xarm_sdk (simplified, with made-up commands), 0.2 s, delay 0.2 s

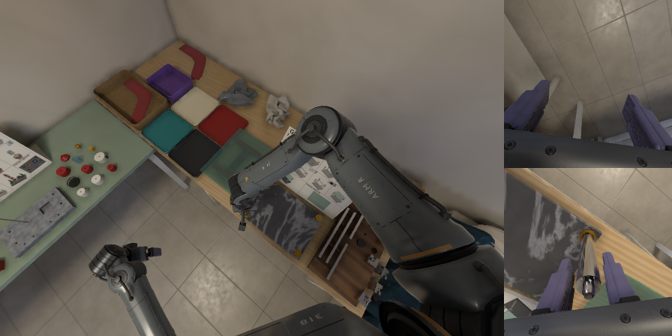R 368 -35 152, 0 0 -100, 20 98 0, 38. L 304 395 162, 0 0 -100, 0 100 0, 94. Base. Head -17 68. Camera 215 -17 986, 36 -11 -92, -30 -96 0
right.set_servo_cartesian([368.2, -35.5, 151.5, 179.8, 0.2, 168.4])
right.set_gripper_position(345)
left.set_servo_cartesian([304.4, 395.2, 162.3, 180.0, 0.0, -180.0])
left.set_gripper_position(850)
base.move(0.0, 0.0, 0.0)
head.move(-17.2, 67.5)

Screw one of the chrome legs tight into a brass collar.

right.set_servo_cartesian([368.8, -37.2, 151.5, 180.2, 0.1, 177.7])
right.set_gripper_position(119)
left.set_servo_cartesian([304.4, 395.1, 162.4, 180.0, 0.0, -180.0])
base.move(0.0, 0.1, 0.0)
